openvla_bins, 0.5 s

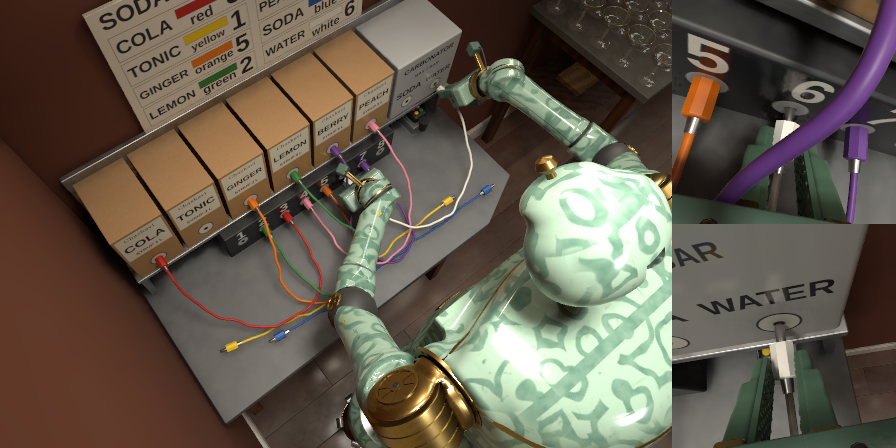R 281 -337 1314, -43 -11 89, 76 -58 30, 17. L 39 -105 1327, -28 -23 93, 78 -62 8, 18. Base. Camera 1212, 2 -43 -90

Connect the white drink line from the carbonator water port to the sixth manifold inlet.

116 113 134 128 128 128 1 118 116 133 128 128 128 1 127 128 128
